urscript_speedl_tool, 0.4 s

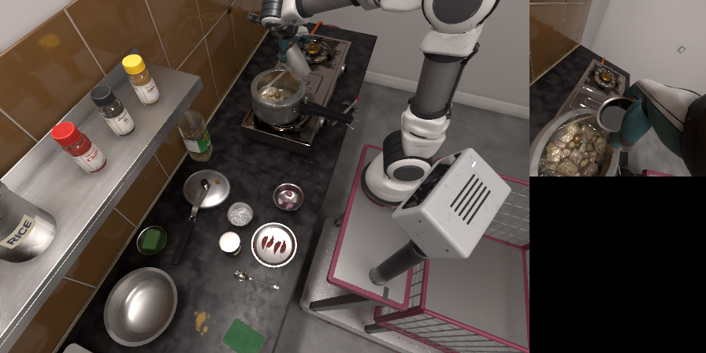R 67 572 790, 0 100 2, 54 -2 84, 54, tips 16 10 124, 21 78 125, 4 81 125, -12 79 121. Camera 869, -2 86 52, 100 3 0

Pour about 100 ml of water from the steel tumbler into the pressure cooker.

speedl(in_tool([0.002, -0.001, 0.006, 0.00, -0.15, 0.00]), a=5)
rq_move(149)
set_thumb([0.000, 0.000, 0.000])
set_index([0.000, 0.000, 0.000])
set_middle([0.000, 0.000, 0.000])
set_ring([0.000, 0.000, 0.000])
